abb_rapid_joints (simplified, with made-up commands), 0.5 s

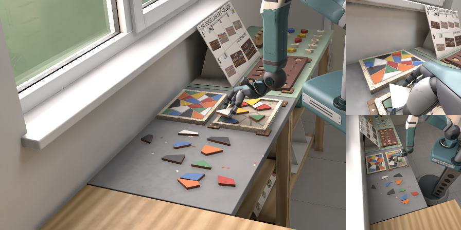R joints -29 53 128 -51 52, 485 273 50, 11 60 -79, 98 -18 0, 36, tips 15 11 125, 15 80 126, 7 43 70. Torso joints 661. Base. Camera -1030 974 866, 85 -28 -44, -34 -94 -8
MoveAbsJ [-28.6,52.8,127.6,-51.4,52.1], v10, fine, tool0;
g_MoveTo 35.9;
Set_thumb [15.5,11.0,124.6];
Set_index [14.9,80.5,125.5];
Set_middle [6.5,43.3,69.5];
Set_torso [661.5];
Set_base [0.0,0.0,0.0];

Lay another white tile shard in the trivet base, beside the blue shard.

MoveAbsJ [-25.3,53.6,130.9,-55.3,51.6], v80, fine, tool0;
g_MoveTo 21.1;
Set_thumb [15.5,14.4,124.6];
Set_index [15.1,77.5,125.5];
Set_middle [6.5,43.3,69.4];
Set_base [0.1,0.0,0.0];
